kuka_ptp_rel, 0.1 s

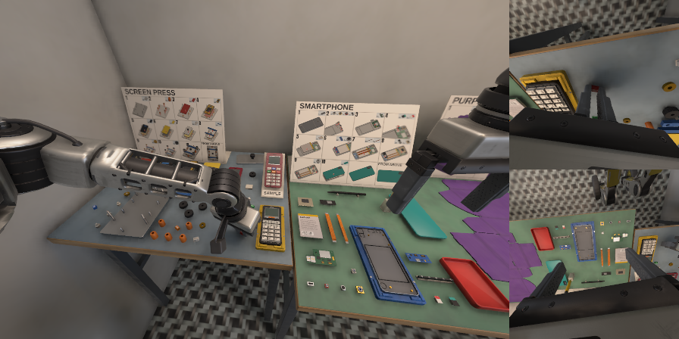R joints 104 73 -70 129 -64 113 -118, 289 -277 250, 0 0 -100, 0 100 0, 110. L joints 93 22 -111 110 73 -63 62, 406 22 17, 21 -12 -97, 51 86 0, 12. Torso joints 404. Base. Camera 127 -3 441, 80 -3 -60, -3 -100 0

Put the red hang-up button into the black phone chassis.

L: PTP_REL {A1 0.43, A2 0.14, A3 0.35, A4 0.25, A5 0.54, A6 -0.35, A7 -0.14}
L: GRIP(7.4)
